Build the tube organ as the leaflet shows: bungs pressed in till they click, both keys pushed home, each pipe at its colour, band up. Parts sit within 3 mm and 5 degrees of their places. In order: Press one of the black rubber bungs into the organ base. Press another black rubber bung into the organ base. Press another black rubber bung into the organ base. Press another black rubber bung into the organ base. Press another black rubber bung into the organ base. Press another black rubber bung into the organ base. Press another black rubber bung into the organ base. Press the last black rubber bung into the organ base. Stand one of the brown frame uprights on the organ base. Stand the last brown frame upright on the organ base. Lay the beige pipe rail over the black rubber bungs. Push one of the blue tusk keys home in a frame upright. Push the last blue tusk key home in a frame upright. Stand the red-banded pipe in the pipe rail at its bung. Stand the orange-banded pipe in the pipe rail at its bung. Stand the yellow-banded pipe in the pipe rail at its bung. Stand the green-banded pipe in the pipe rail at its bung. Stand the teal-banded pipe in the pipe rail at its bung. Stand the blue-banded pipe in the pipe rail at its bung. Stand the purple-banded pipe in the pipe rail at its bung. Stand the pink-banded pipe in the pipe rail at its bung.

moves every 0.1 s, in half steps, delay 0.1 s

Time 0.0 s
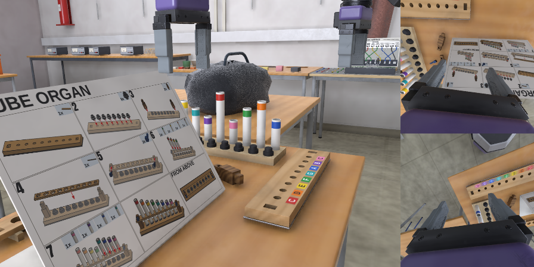C515 R593518462499600501438500421094e619416397 L493513413500600500437500422094e526443337

hold
R500494500 L500494500
R500482500e500482500 L500482500e500482500
R500464500e500464500 L500464500e500464500
R500446500e501448498 L500444500e500446500
R501430498e503440495 L501430498e501440498
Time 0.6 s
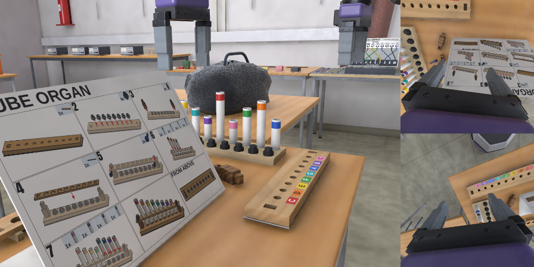C515 R593516462500600500438500421094e619415397 L493511413500600500437500422094e526441337

R501432498e503440495 L501432498e501440498
R500434500e502440497 L500434500e501440498
R500438500e500440500 L500440500e500440500
R500440500e500440500 L500440500e500440500
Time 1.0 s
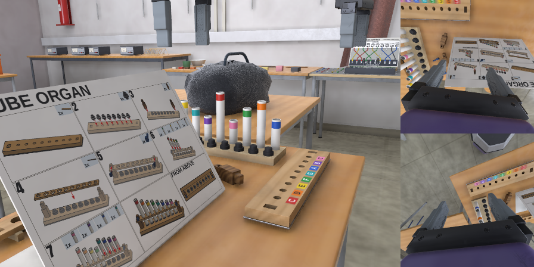C515 R593505462499600501438500421094e620406396 L494501413500600500437500422094e526432336

R500444500e499440502 L500444500e500442500
R500456500e495444507 L500456500e499444502
L500472500
hold
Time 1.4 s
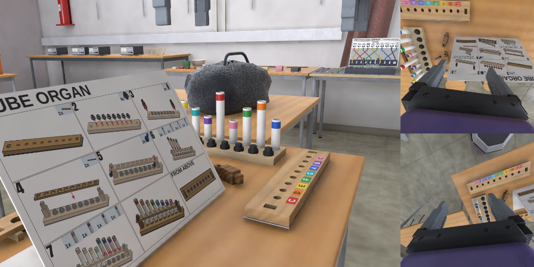C515 R593497462499600501438500421094e620396397 L494492413500600500437500422094e526423337

hold
R500498500
hold
hold
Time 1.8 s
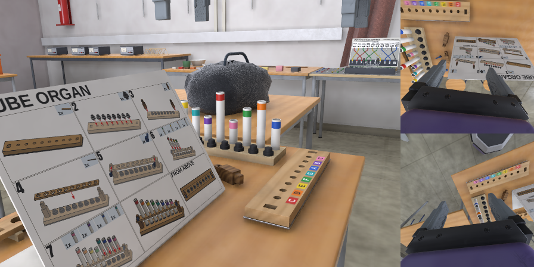C515 R593495462500600500438500421094e619394397 L493491413500600500437500422094e526420337

hold
L500500486
L502502472
L504506449
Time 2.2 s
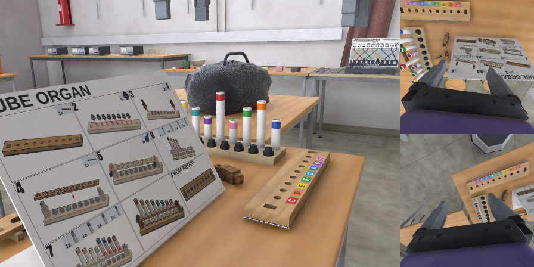C515 R593495462499600501438500421094e619394397 L494491413500600500437500422094e526420337

L506508429
L506510410
L508512396
L508514386
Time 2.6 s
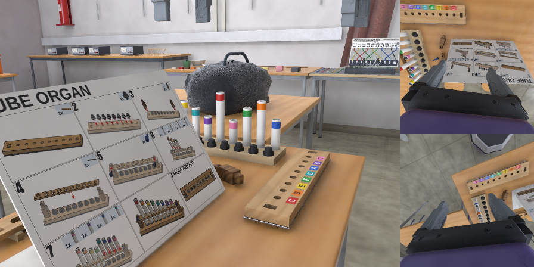C515 R593495462499600500438500421094e619394397 L494492404500600501437500422094e526413330

L508516379
L508514379
L509512378
L511512379
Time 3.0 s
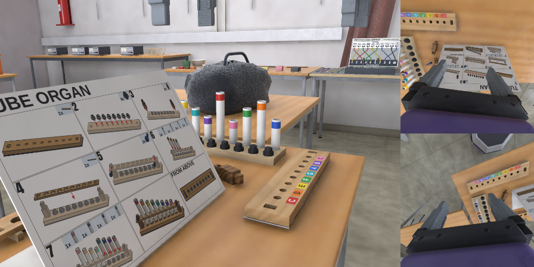C515 R593495462499600500438500421094e619394397 L495494386499600501437500422094e527404317

L512512377e509468406
L510512376
L509512375
L512510377
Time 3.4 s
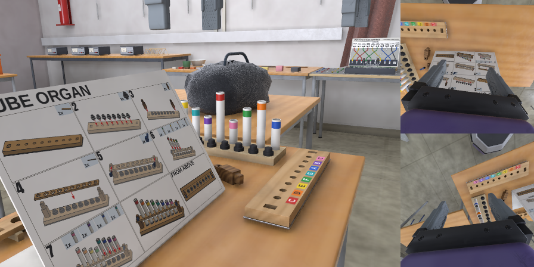C515 R593495462499600500438500421094e619394397 L497496368499600501437500422094e529399302

L515510379e513490397
L516512382e465526357
L514514388e411580315
L509516392498500499500e378642287
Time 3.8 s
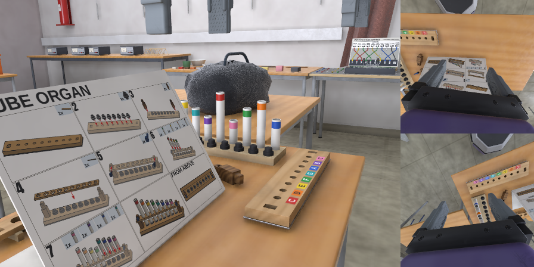C515 R593495462499600500438500421094e619394397 L500498347500600501437501422094e527400278

L501514396e376698288
L497512398
L498512401
L502514402
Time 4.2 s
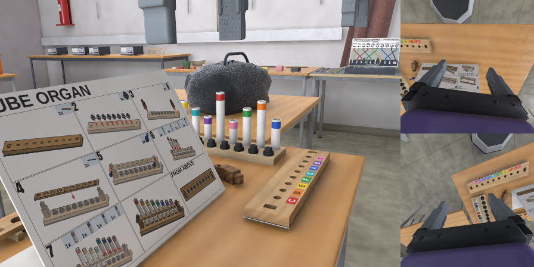C515 R592495462500600500438500421094e619394397 L501500333501600501437502423094e513421253

L503514405e504790420
L499512407
L496510417e550668466
L494508431
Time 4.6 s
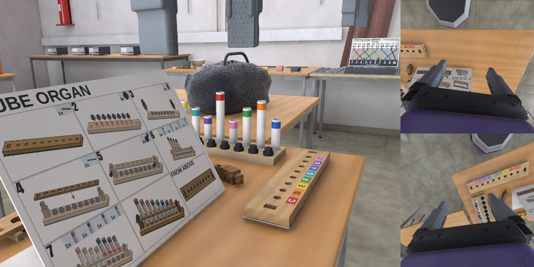C515 R593495462499600500438500421094e619394397 L503502319501600502437502423094e510467237

L494506452e536540479
hold
hold
hold
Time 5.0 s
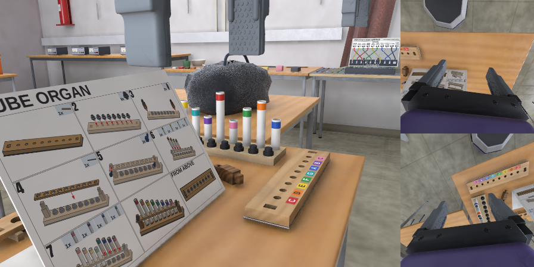C515 R593495462499600500438500421094e619394397 L502503310500600501437501422094e517479233

hold
hold
L501500498
hold
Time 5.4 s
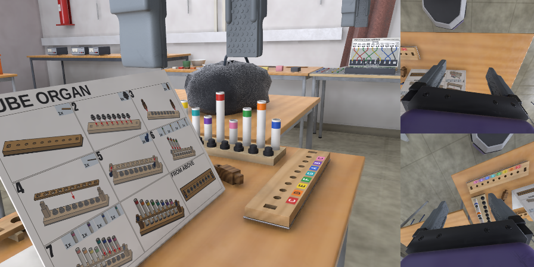C515 R593495462500600501438500421094e619394397 L502503310500600500437500422094e517479233

hold
R493504500501500503500
R478510500502498508500
R457520499501498516500
R431528501503498524500e500504524
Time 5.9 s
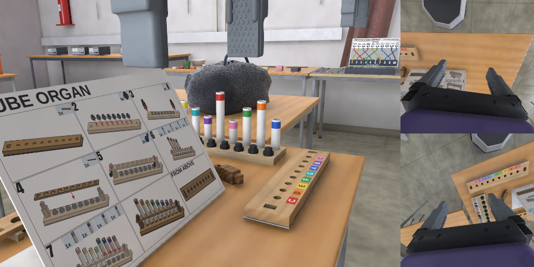C515 R592496462498600501438500421094e619394398 L502503309500600500437500422094e517479233

R406536498504498532500
R385540498509500540500e499508540
R369542497511504547500
R359540497512508552500e504514554
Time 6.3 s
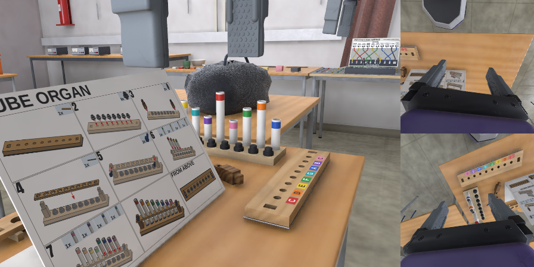C515 R580501462484599502440492421094e619395402 L502503309500600500437500422094e517479233

R354534497514514553500
R359528500517522553500
R370522502518532549500e514526571
R389518506516540543500
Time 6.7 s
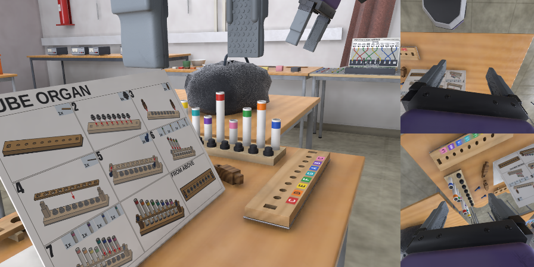C515 R558507461459591510439481423094e619397411 L502503309500600500437500422094e517479233

R413516506515548535500e517534575
R444516507513552524500e521538575
R477514509512558511500e524536568
R509510508508566498500e525534559
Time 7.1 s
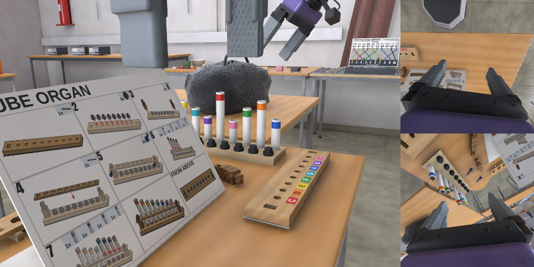C515 R542510462446580528428474436094e620402421 L502503309500600500437500422094e517479233

R527508504495578494500e523536558
R531510490473592493500e523544562
R532516471453600494500e522552566
R534520451440602492500e522558566
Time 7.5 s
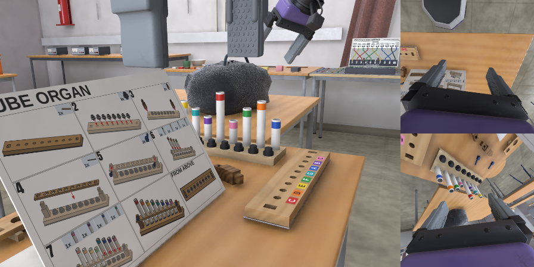C515 R544511462464581546407473475094e625410433 L502503309500600500437500422094e517479233

R538516431435594489500e521558561
R537508418433584485500e521556554
R535498415435570485500
R528490420441556484500e519542535
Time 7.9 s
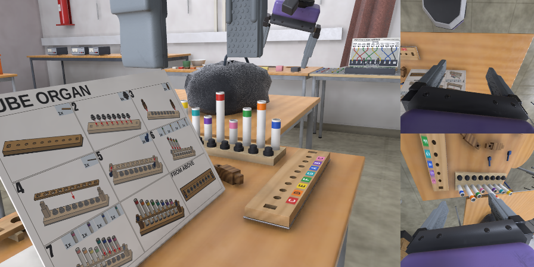C515 R549514454486594531406478525094e627416440 L502503310500600500437500422094e517479233

R522486433451542486500
R516486448464528489500
R510490468476518493500
hold
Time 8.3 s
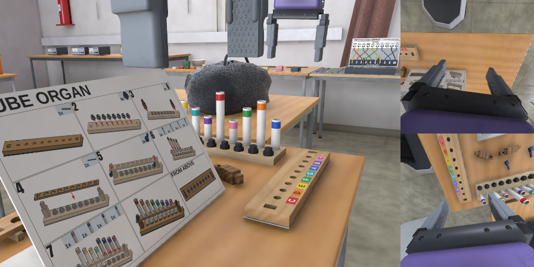C515 R553512442499600504416497554094e630422445 L502503310500600500437500422094e517479233

hold
hold
hold
B500500498
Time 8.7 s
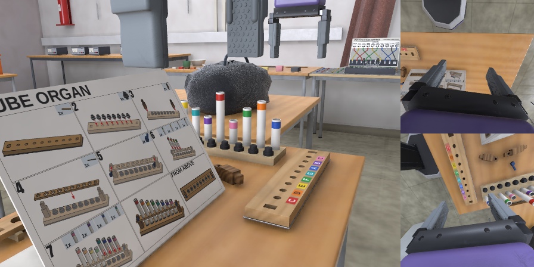C515 R553511441501600500417500556094e630422445 L502503309500600500437500422094e517479233

B502500488
B506500472
R502500501 B509500455
R501502506 L498500506 B511499441
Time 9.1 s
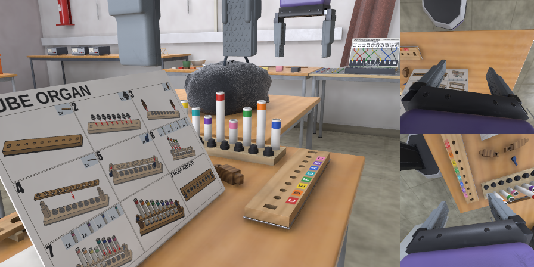C515 R558511444501600501420500560094e633422445 L500503315500600501434501425094e514479237

B513499431
R505500503 B515499425
B515499425
L502500501 B514499428
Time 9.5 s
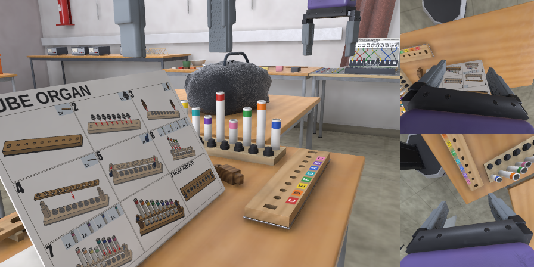C515 R578511457501600500433500575094e651422443 L496503341500600500421500439094e495479260

B513499436
B511499447
B508500461
R497500498 L499500497 B504500478
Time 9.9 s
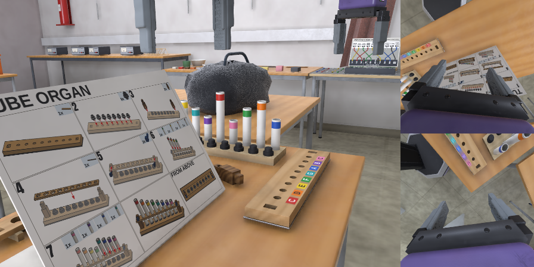C515 R597511464501600500447500585094e668422437 L497503365500600500411500454094e481478286

B505500493
R495498497 L497500493 B515500500
B531500501
B546500500
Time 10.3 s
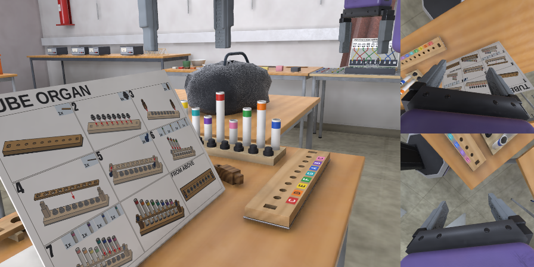C515 R599510467500600501449500586094e671422438 L496502369500600501410500456094e478479294

B556500500
B560500500
B558500500
B550500500
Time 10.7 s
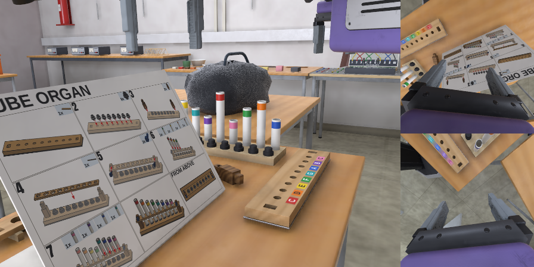C515 R588512489501600500449501586094e661422456 L486503392500600500410500456094e469479312

B538500500
B521500501
B508500505
B502500515
